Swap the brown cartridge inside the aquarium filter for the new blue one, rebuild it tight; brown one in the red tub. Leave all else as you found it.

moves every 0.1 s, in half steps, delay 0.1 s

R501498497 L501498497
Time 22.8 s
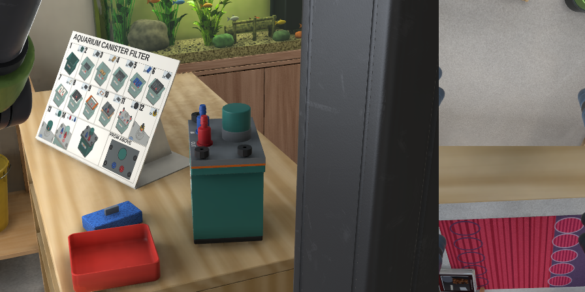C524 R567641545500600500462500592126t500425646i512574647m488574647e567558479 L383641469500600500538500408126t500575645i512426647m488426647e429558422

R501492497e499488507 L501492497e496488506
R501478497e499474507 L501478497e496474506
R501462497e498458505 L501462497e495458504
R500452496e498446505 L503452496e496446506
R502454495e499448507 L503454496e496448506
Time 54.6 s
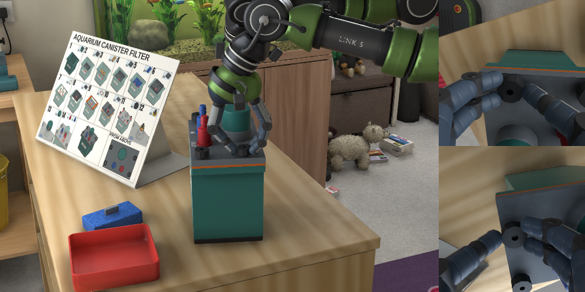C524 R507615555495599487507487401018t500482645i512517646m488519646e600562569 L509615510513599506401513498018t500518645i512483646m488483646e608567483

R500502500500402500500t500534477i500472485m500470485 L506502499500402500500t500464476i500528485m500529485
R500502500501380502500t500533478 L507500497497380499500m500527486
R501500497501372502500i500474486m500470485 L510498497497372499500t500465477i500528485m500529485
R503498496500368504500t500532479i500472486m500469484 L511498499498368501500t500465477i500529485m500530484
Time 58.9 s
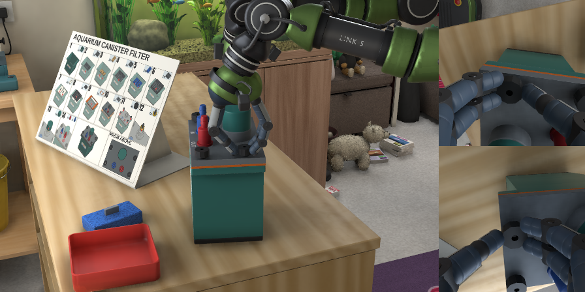C524 R507615555498599486522487403015t500484644i512516645m488517646e602563570 L508616510512599508402513483014t500516644i512485645m488484646e608567484

R501500497499372503500t500519491i500487495m500483493 L508498498497372499500t500473485i500521491m500523490
R501498497499370503500t500520491i500486495 L508498498497368499500t500472485
R503500496501368502500t500523488i500483493m500480491 L509498500497368499500
R503498496501368502500t500526486i500481492m500478490 L509498500498366501500m500523489
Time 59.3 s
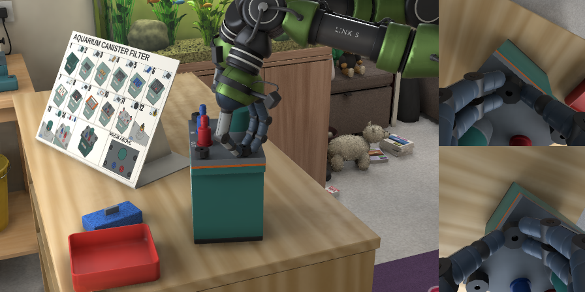C524 R506615555506599487573487433014t500485644i512515645m488517646e605565572 L509616510506599513429513431013t500515644i512485645m488485646e606565486

R505498496499374503500t500527485m500477490 L509498500498374501500
R505498496499408503500 L508498498497408499500t500473486m500522490
Rm500478490 L506498499497446499500
hold
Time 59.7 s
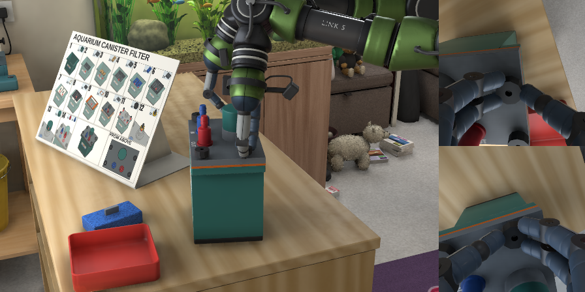C524 R506615555512599494599487498013t500485644i512514645m488516646e607566575 L509616510496599513493513401013t500515644i512485645m488485646e600562490

R506498499498494501500 Lt500475487i500520491
Rt500526486i500482492
hold
hold
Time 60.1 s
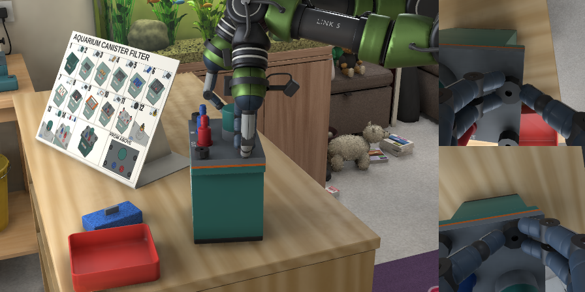C524 R506615555512599494599488503013t500485644i512514645m488516646e607566575 L509616510495599512499512401013t500515644i512485645m488485646e599561490

R507500501500502500500t500514494i500491497m500489496 L504498500500502500500t500487495i500510497m500512496
R507500501500506500500t500501500i500499500m500499500 L504498500501506502500t500499500i500501500m500501500
R507500501500518500500t500499500i500501500m500501500 L504498500501520502500t500501500i500499500m500499500
R507500501500536500500t500498500i500503500m500502500 L504500498501536502500t500502500i500498500m500497500
R505502502499570498500t500497500i500504500m500504500 L502500499500568500500t500503499i500497499m500497499
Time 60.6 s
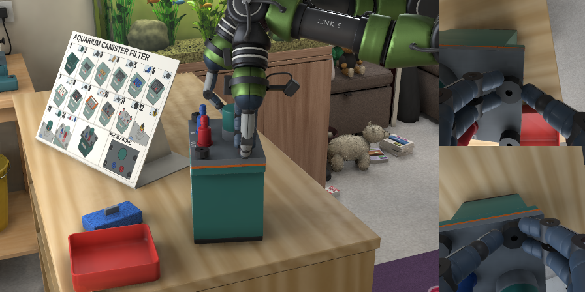C524 R506615555512599494599488498017t500482645i512515645m488518646e608566575 L509615510496599513493513401017t500517644i512483646m488483646e600562489

R505502502499600498500t500495500i500507500m500506500 L501500502500598500500t500506500i500494500m500494500
R505502502501622497500t500493500i500507501m500506500 L499500503500622500500t500507501i500493500m500493500
R505500502502632499500t500493500 L499502503501632502500
R505498502503634501500t500496501 L498500501501636502500i500497501m500497500
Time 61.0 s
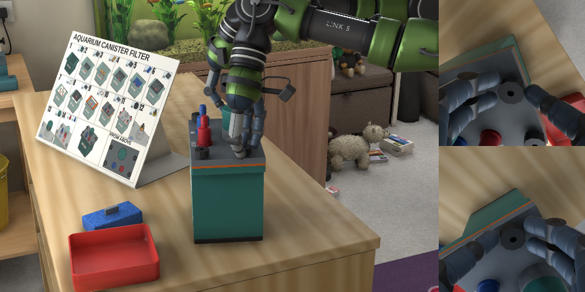C524 R507615555508599488585486449029t500476645i512522646m488523646e606566573 L509615510504599514445514418029t500523645i512477646m488477646e604564487

R505498502503636501500i500502501 L500502500500636504500t500502501
R505498502503636501500 L500500500500636504500
R504498500502630499500i500501500 L501502502500628504500
R504498500502594499500 L501502502502594504500
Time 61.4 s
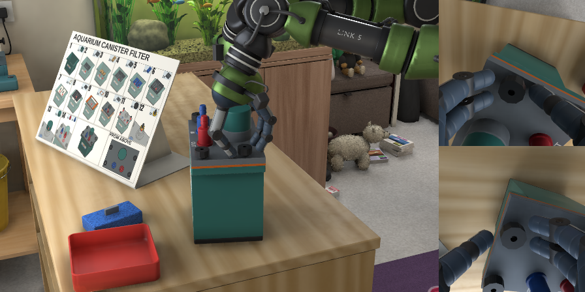C524 R507615555498599486528487405034t500473646i512525647m488525646e601563570 L509615510512599508404513477033t500525645i512475647m488475646e608566484

R503498501502554499500 Lt500501500
L503502501501522502500
hold
R503498501 Lt500502500
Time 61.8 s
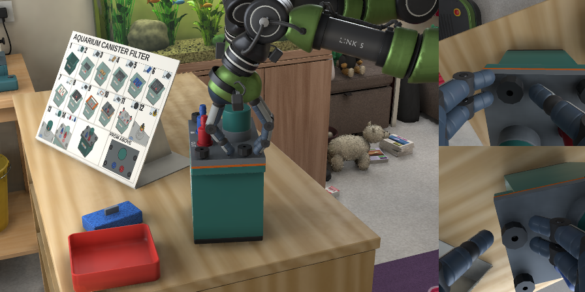C524 R507615555494599488496487401034t500473646i512525646m488525646e599561569 L508616511513599505401512509033t500525645i512475647m488475646e608567483

hold
hold
Rt500509500i500492500m500492500 L503500501500498500500t500492500i500505500m500508500
R503500501500498500500t500505499i500497500m500497500 L502500499500496500500t500490500m500510500
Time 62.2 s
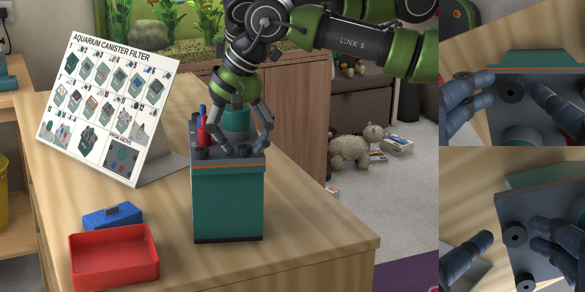C524 R507615555494599488496487401032t500475646i512524646m488524646e599561569 L509616511512599504401512509033t500526645i512476647m488476646e608567483

R503502501500494500500t500519493i500486496m500486496 L503500501500492500500i500505500m500506500
R504502500500488500500t500505500i500495500m500496500 L503498501500488500500i500505500m500504500
R504502500501474502500m500497501 L504498500500476500500t500501500i500505500m500503500
R503502501501458502500t500508498i500492498m500493498 L504498498500460500500t500494498i500505499m500505499
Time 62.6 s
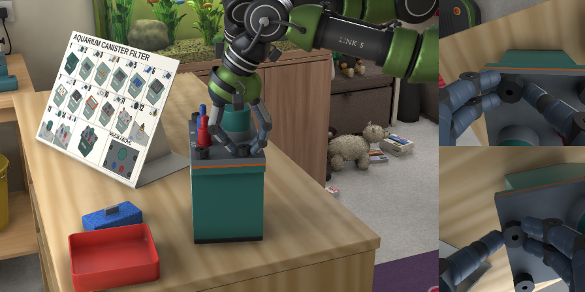C524 R507615555495599487501487401017t500483645i512518646m488518646e599561569 L508615511512599505401512503019t500519646i512482647m488483647e608567483

R502504499500430500500t500525486i500479491m500479491 L505500497500430500500t500483493i500511496m500512496
R502504499500402500500t500533478i500473486m500473486 L505502497499402498500t500475488i500516493m500517493
R502502499500382500500t500528482i500477488m500477489 L505500497499382498500t500479490i500513494m500514494
R501502497499370503500t500528484i500476489m500476490 L508500498497372499500t500478490i500514494m500516493
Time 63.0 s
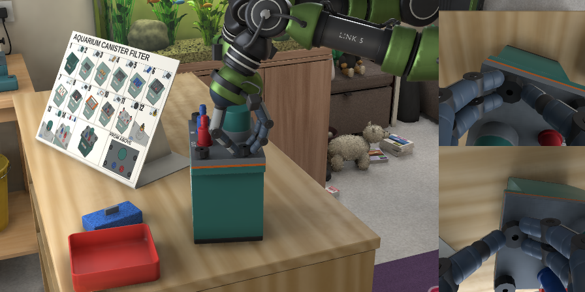C524 R506615555501599486544487411012t500486643i512515645m488516645e603564571 L509615510510599511410514460014t500516644i512484646m488485646e607566485

R503500496499368503500t500528484i500475489m500475489 L510498497498368501500t500478490i500516494m500517493
R503500496500366504500t500531481i500473487m500473487 L510498497498368501500t500476488i500517493m500519492
R503500496500368504500 L511498499498368501500
R503500496500374504500i500474487m500475488 L511498499497374499500
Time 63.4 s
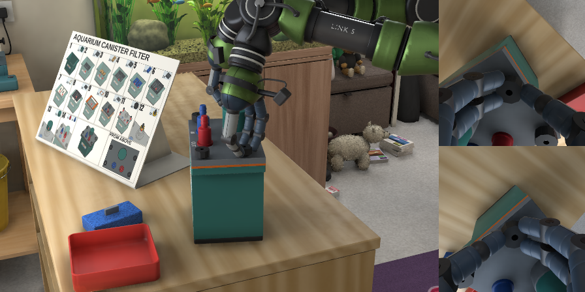C524 R506615555509599489588486455012t500486643i512515645m488515645e606565573 L509615510502599515451513414014t500516644i512484646m488485646e605565487

R504500498500408504500t500530482i500475488 L509498500497408499500t500477489
R504500498500446504500 L508498498497446499500
Lt500479491i500515494m500517493
Rt500529483m500476489 Lt500478490i500516494m500518493
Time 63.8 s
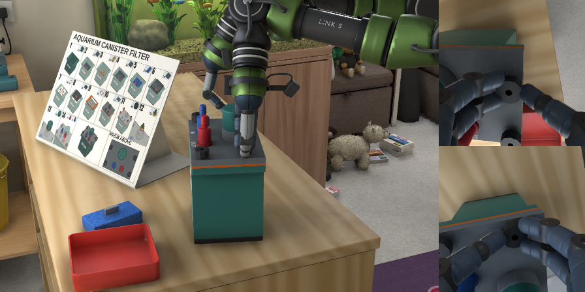C524 R506615554512599494599488502012t500486643i512515645m488515645e607566575 L509615510495599512497512401014t500515644i512484646m488485646e600562490

R505500502500498500500 Li500516493m500519492
hold
Lt500479490m500518492
Lt500480491i500515494
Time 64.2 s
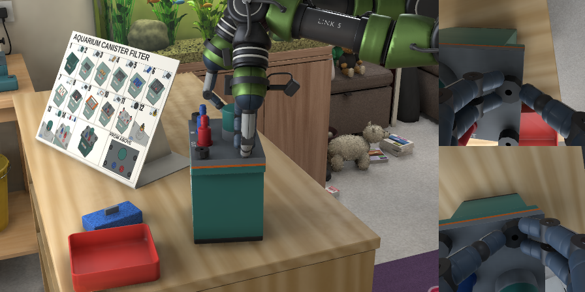C524 R506615554513599494599488503012t500486643i512515645m488515645e607566575 L509615510495599512498512401014t500515644i512484646m488484646e600562490

Rt500516493i500487495m500488495 Lt500490496i500508497m500509497
R507500501501504502500t500501500i500499500m500499500 L504498500500504500500t500499500i500501500m500501500
R505500502501512502500t500499500i500501500m500501500 L504498500500512500500t500501500i500499500m500499500
R505502502500526500500t500498500i500503500m500502500 L504498500500526500500t500502500i500498500m500498500
R505502502500552500500t500498499i500504500m500504500 L502500499500552500500t500503500i500497500m500496500
R506502504500584500500t500495500i500507500m500506500 L500500500500586500500t500507500i500493500m500493500
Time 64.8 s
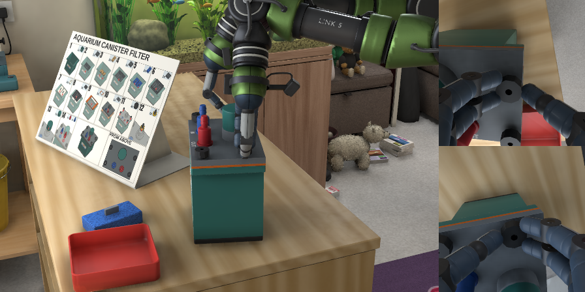C524 R506615555512599493599488495018t500482644i512517646m488517645e607566575 L509615510496599513491512401019t500518645i512482646m488482647e601562489

R506502504502612499500t500492501i500507500m500508501 L498500501500612500500t500508500i500494500m500492499
R507502501502628499500t500491502m500506501 L498500501500628500500m500494500
R505500502502634499500t500495502i500503501m500503501 L498502501501634502500t500503501m500498500
R506502499502634499500t500499501 L498502501501636502500
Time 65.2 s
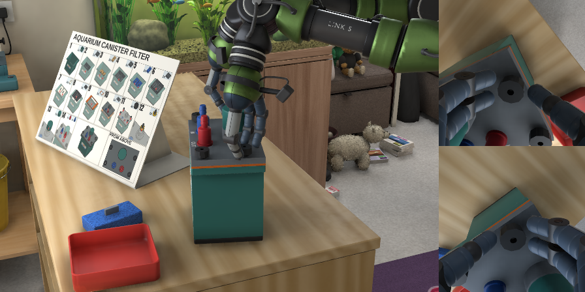C524 R507615555508599488585487449031t500475645i512523646m488524646e607566573 L509615510504599514445513418032t500525645i512476646m488475646e604564488

R505500502503636501500 L501502502502636504500
R506500499503636501500 L501500502502636504500
R505498502503614501500 L501500502500612504500
R504498503502574499500 L501500502500574504500
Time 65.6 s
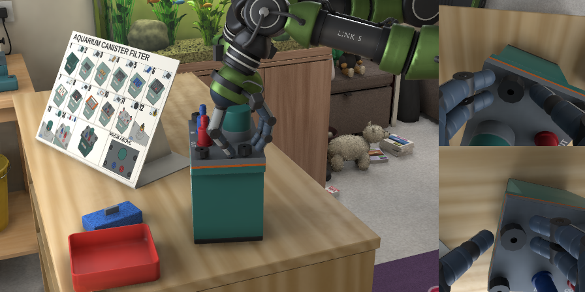C524 R507615555498599486527487405034t500474646i512525647m488525646e602563570 L509615511512599508404514478034t500526646i512475646m488475647e607566484

hold
L503500501
R502496499
hold
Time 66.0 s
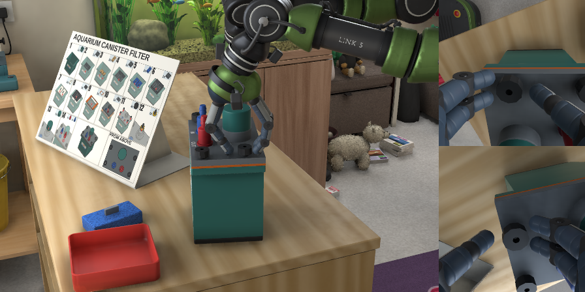C524 R507615555495599488495488401034t500474646i512525647m488525646e598561569 L508615511513599504401512509034t500526646i512475646m488475647e608567483

Rt500504500i500495500m500496500 Lt500495500i500504500m500504500
Rt500505500m500490500 L504502500500498500500t500494500i500505500m500510500
R502498499499498503500t500505500i500494500m500495500 Lt500494500m500505500
R502498499501494502500t500505500i500494500m500495500 L504502500500492500500t500494500i500505500m500505500
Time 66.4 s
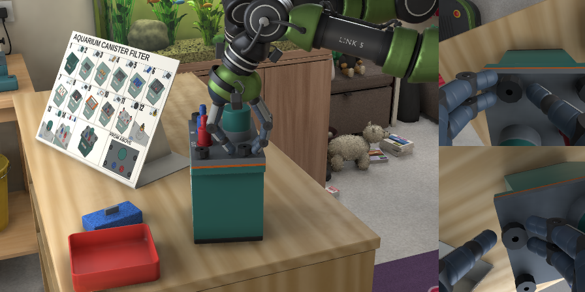C524 R507615555494599488496487401024t500478646i512520647m488519647e598561569 L508615511513599505401512509023t500521646i512479646m488481647e608567483

R503500501501486502500t500505500i500494500m500501500 L503502501500488500500t500495500i500505500m500504500
R503502501500474500500t500505499i500496499m500496499 L504500500500476500500
R503502501500458500500t500515493i500488495m500487495 L504500500500460500500t500489495i500507497m500508497
R503502501500430500500t500517492i500487494m500485495 L506500499500430500500t500480490i500513494m500515493
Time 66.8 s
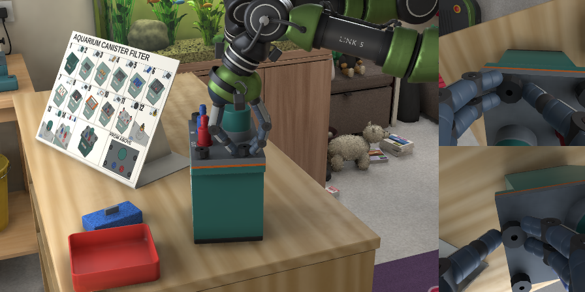C524 R507615555496599487507487401016t500483645i512516646m488517646e600562569 L508615510512599506401512498017t500518646i512483646m488483647e608567483

R500502500500402500500t500514493i500488495 L505502497499402498500t500484492i500510496m500512495
R500500500501382502500t500516493i500486495m500485495 L507500497499382498500t500486494i500508497m500510496
R499500498499372503500t500520490i500483493m500482493 L508498498498372501500t500483492i500511496m500513495
R501498497499370503500t500519492i500485494m500484494 L508498498498368501500t500478489i500515494m500517493
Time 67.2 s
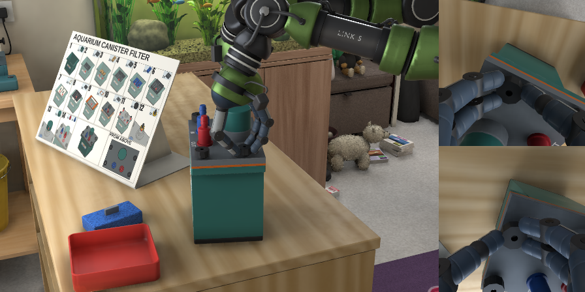C524 R506615555504599486560487421014t500484644i512515646m488516646e604564571 L509616510508599512418513445015t500516644i512484645m488484646e607566486

R501498497499368503500t500521490i500483493m500482493 L508498498498366501500t500476488i500517493m500518492
R503498496500368504500t500524488i500481492m500480492 L509498500497366499500
R503498496500374504500t500526487i500479491m500478491 L509496500497374499500t500476488m500519492
R503498496500408504500i500480491 L509496500497408499500
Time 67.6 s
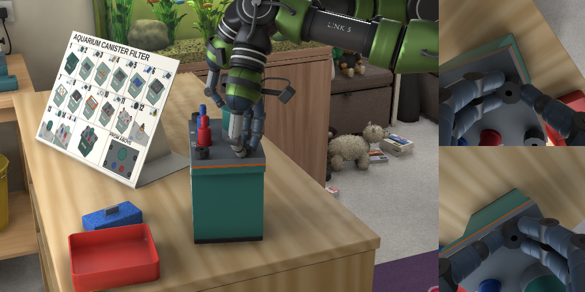C524 R506615555512599492597487480013t500484644i512514646m488515646e607566574 L509616510498599514475513404014t500515644i512485645m488485646e602563489

Rt500525487m500480491 L506496499497446499500
Rt500524488i500482492 Lt500478490i500515494m500517493
Rt500518492i500486494m500484493 Lt500479490
Rt500515494i500489496m500487495 L504498500
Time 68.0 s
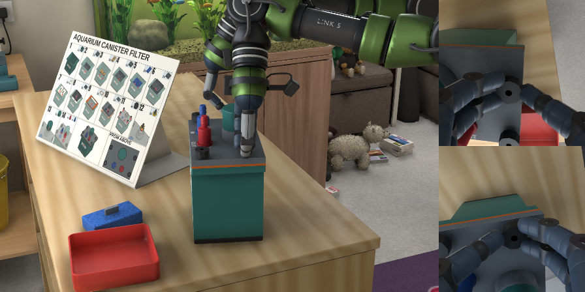C524 R506615554512599495599488503013t500484644i512514646m488515646e607566575 L509615510495599512498512401014t500515644i512485645m488484646e599561490

Lt500484493i500511496m500513495
R504500500t500515494
hold
hold
R506498499 L504496500
hold
Rt500514494i500490496m500488495
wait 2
Rt500507497i500495498m500494498 L504496500501502502500t500492497i500506498m500507498
R506500499500506500500t500501500i500500501m500500501 L504496500501506502500t500499500i500501500m500501500
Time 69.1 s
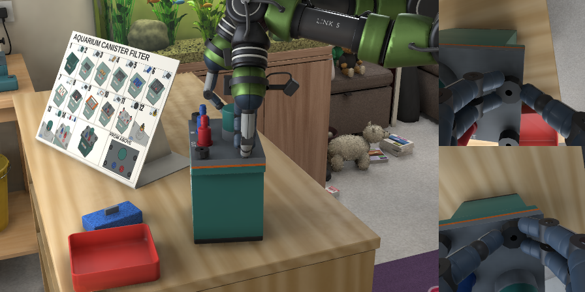C524 R506615554512599494599488502015t500483644i512515646m488515646e608566575 L509615510496599512498512401014t500516644i512484646m488484646e599561490

R504500500500518500500t500499500i500502500m500502500 L503496501501518502500t500501500i500499500m500499500
R504500500500536500500t500498500i500503500m500503500 L503496501500536500500t500502500i500497500m500497500
R505502502499568498500t500497499i500504499m500504499 L502498499500568500500t500503499i500496499m500496499
R506502504499598498500t500494500i500508500m500507500 L500500500500600500500t500506500i500493500m500493500
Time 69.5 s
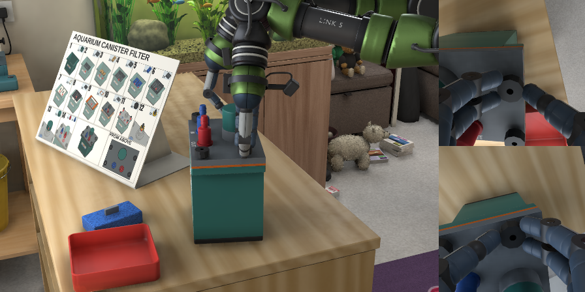C524 R506615555511599492598488486021t500480645i512517646m488518646e608566574 L509615510497599513482513403020t500519645i512482646m488482646e601562489

R506502504500620500500t500493500i500508500 L500502500500622500500t500507500
R504500503502632499500t500492501 L500502500501632502500
R504500500503634501500t500497501m500503500 L500502500501634502500t500503501
R505500502502636499500 L500502500502636504500
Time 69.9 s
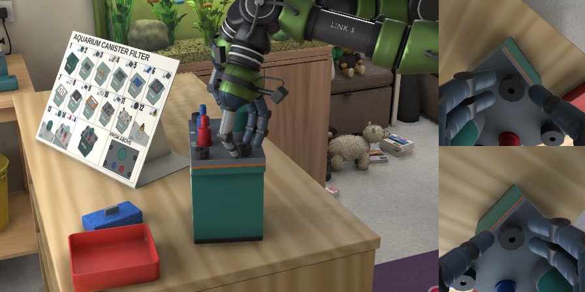C524 R507615555505599486568486428035t500472645i512525646m488524646e605565572 L509615511508599513424514436032t500526645i512476646m488476646e606565486

R507500501502636499500t500502500 L500500500500636504500m500499500
R505500502502630499500 L501500502500628504500
R504498503503594501500t500501500 L501500502500594504500
R504498503503554501500 Li500499501
